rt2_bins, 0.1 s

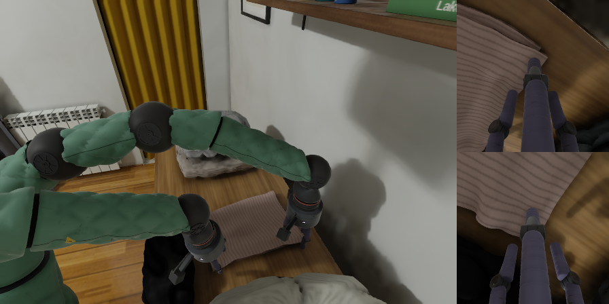R 407 425 47, 1 22 -97, 92 37 10, 51. L 571 598 49, 0 2 -100, 96 28 1, 46. Camera 632 164 645, -44 67 -59, 85 53 -3

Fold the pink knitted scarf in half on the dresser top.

0 127 128 123 128 129 129 127 129 127 123 128 128 128 140
